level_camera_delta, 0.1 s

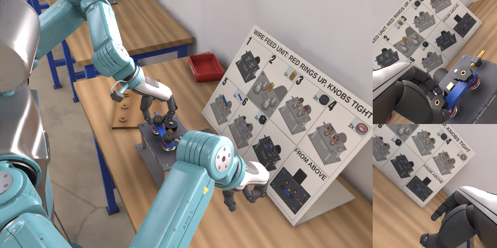R 125 583 441, 1 100 0, 90 0 43, 18, tips 15 23 124, 15 70 125, 7 44 74. L -65 622 746, 0 100 0, -97 0 -25, 27, tips 15 -25 125, 24 -67 125, 6 -67 125. Base. Camera 773, 1 65 76, 100 -2 0

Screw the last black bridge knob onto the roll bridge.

R500500500500500500501t500500500i500500500m500500500 L514501509499500500502t500499500i500497500m500497500 B500500500
